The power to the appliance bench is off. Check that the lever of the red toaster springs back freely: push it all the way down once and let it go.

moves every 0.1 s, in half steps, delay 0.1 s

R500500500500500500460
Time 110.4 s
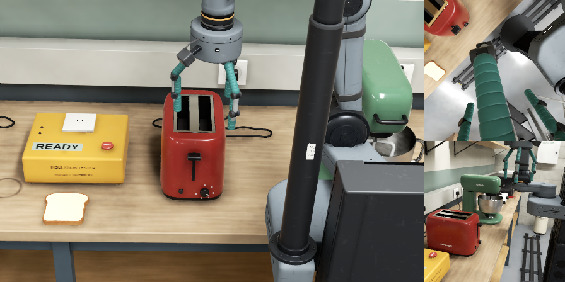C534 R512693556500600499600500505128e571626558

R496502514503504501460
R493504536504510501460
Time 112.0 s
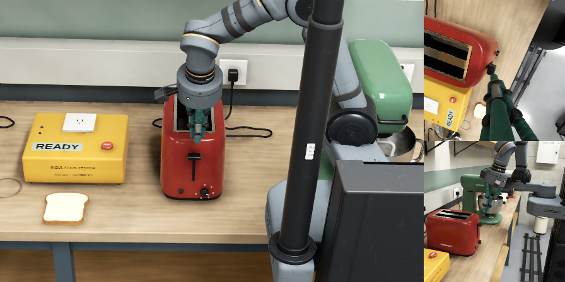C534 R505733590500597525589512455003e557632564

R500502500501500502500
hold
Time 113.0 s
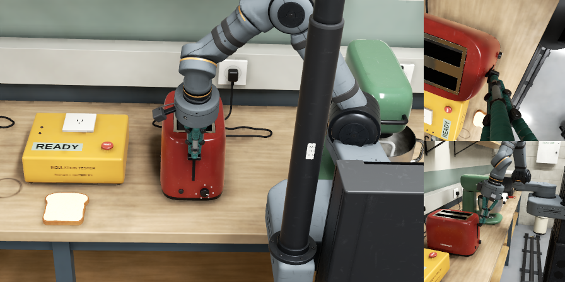C534 R504748593499597526589513455002e548638567

R500550500
R500556500
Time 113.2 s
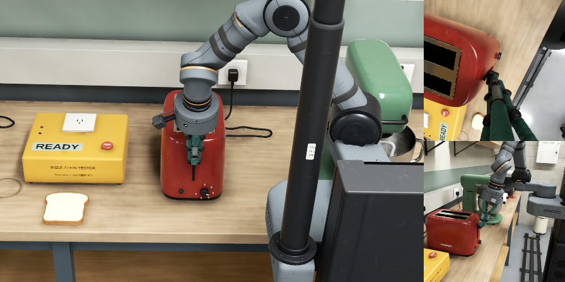C534 R504752593499597526589513455002e547639568

R500558500
R500552500
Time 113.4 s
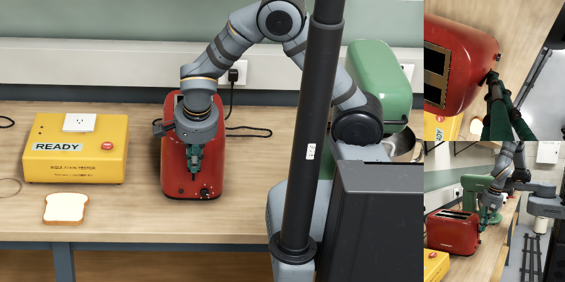C534 R504758594499597526589513455002e544642568

R502544499
R502534499
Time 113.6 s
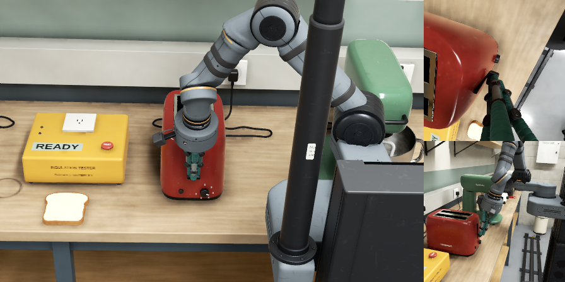C534 R504765594499597526589513456002e540646569

R500526500
R500516500
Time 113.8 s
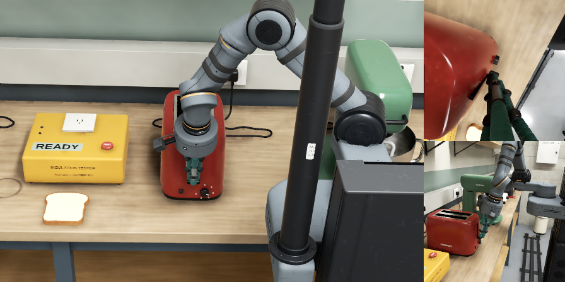C534 R504767594499597526589513456002e539648569

hold
hold
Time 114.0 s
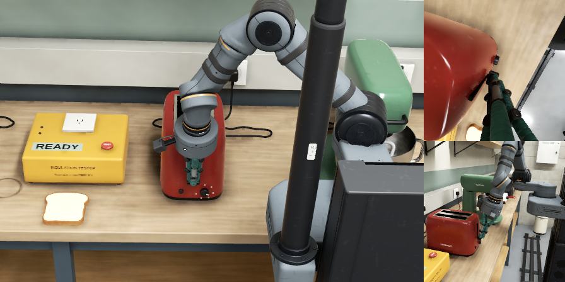C534 R504767594498596526589514456002e539648569

R501506491
R502498480
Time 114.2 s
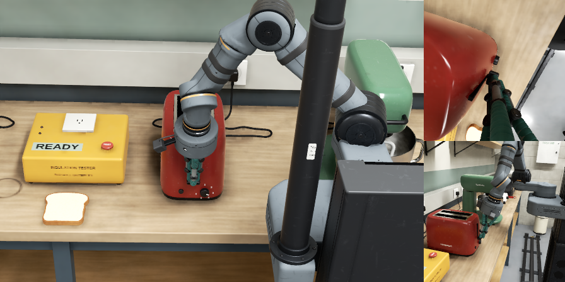C534 R504767593499596526588513455002e539648569

R502490461
R502478449498498501540
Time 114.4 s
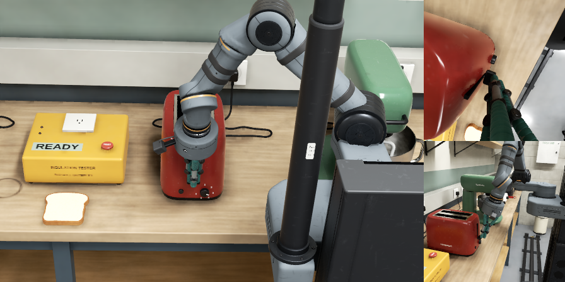C534 R504766591499597526588513455002e539647568

R503456446494500500540
R502430455489500497540
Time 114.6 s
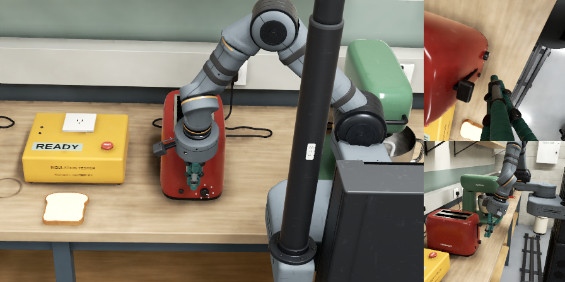C534 R504761583498597524589513456008e542643564

R503410465480500496540
R501398472474500498540
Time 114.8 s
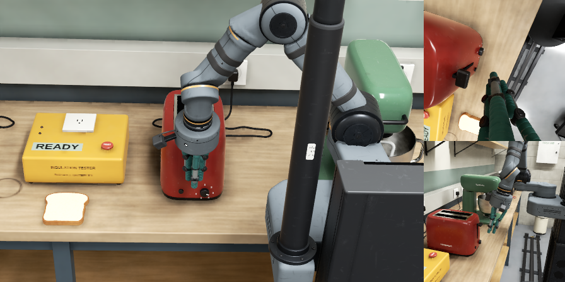C534 R504752580499598518589509455024e547638563

R501392478474500498540
R501394485478500497540
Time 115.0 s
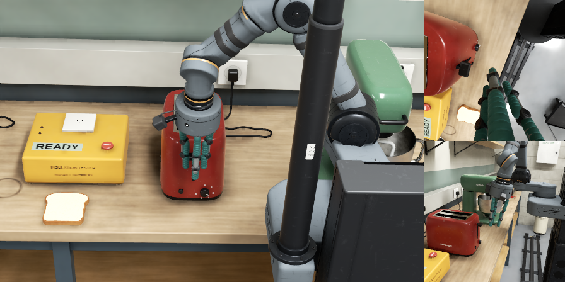C534 R504743578499599511589506454037e551635564

R499410490484500497540
R500430494489500497540
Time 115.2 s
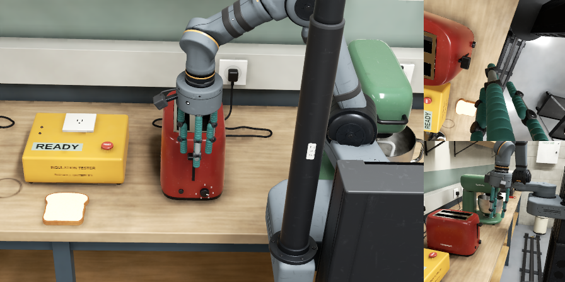C534 R504732576499600504589502454055e556632565

R501462496493500498540
R500488500497500499540
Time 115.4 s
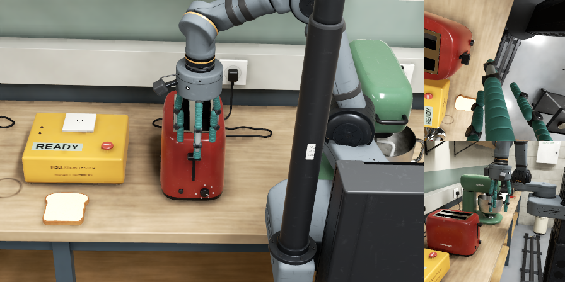C534 R504725576500600500589500454073e559630565

R498498501500500500540
R500500500500502500540
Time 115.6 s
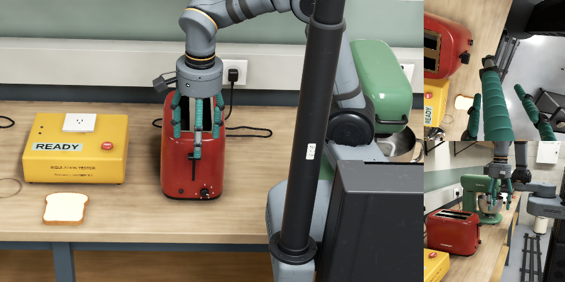C534 R504725576500600500589500454096e559630565

R500500500500500500533
R500500500500500500500
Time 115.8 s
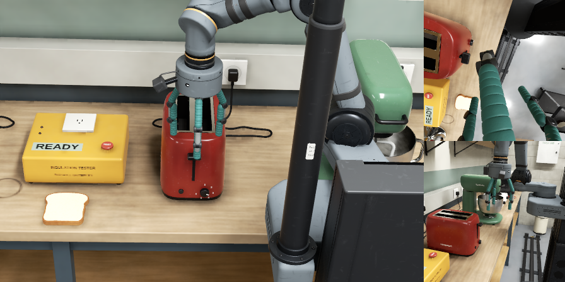C534 R504725576500600500589500454109e559630565

hold
hold
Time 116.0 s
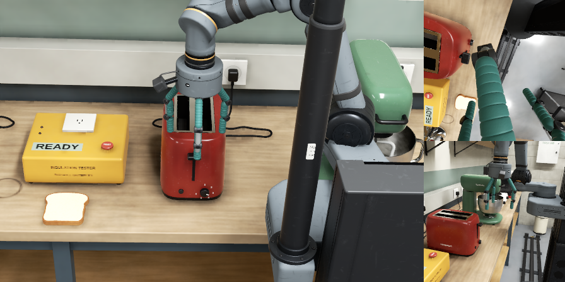C534 R504725576500600500589500454128e559630565

hold
hold
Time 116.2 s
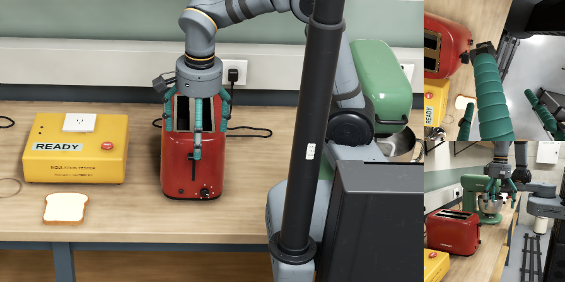C534 R504725576500600500589500454128e559630565

hold
hold
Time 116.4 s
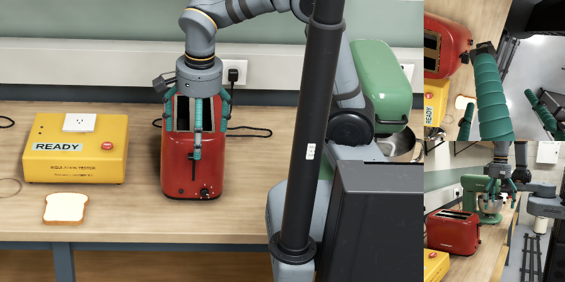C534 R504725576500600500589500454128e559630565

hold
hold
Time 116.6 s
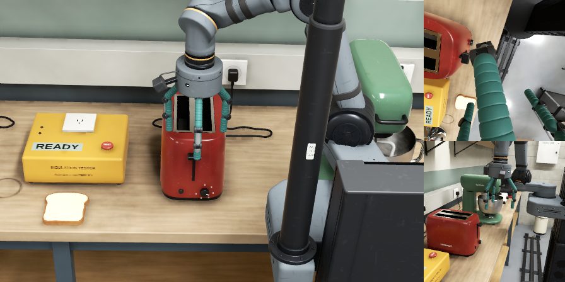C534 R504725576500600500589500454128e559630565

hold
hold
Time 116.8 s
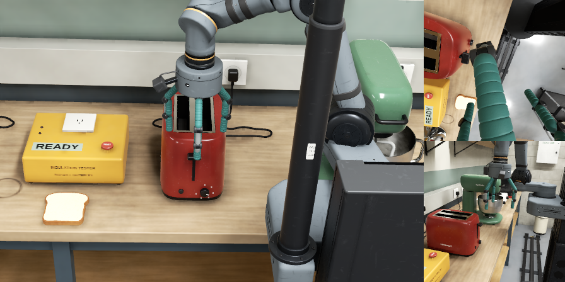C534 R504725576500600500589500454128e559630565

done
